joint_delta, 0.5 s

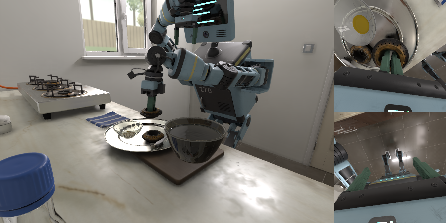R joints 164 12 -74 82 -49 115 -94, 364 -28 363, 0 0 -100, 0 -100 0, 110. L joints 123 2 -61 35 63 -101 -31, 705 113 86, 10 -1 -99, -86 -50 -8, 6. Torso joints 325. Camera 1132 652 299, -66 -69 -29, -73 69 2

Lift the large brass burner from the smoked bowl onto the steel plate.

L471482497443485551461506
